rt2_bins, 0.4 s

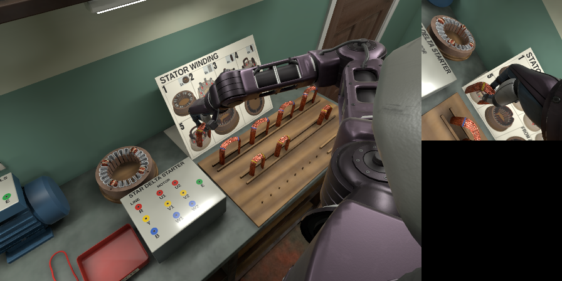R 431 -360 180, -1 -14 -99, 99 -10 0, 1, tips 14 28 105, 13 47 106, 5 37 58, -8 35 51, -18 34 46. Base. Camera 159 65 674, 34 -58 -74, -88 -47 -4

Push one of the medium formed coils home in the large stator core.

0 145 140 128 128 128 135 255 128 128 128 128 128 128 128 128 128 128 128 128 128 128 128 128 128 128
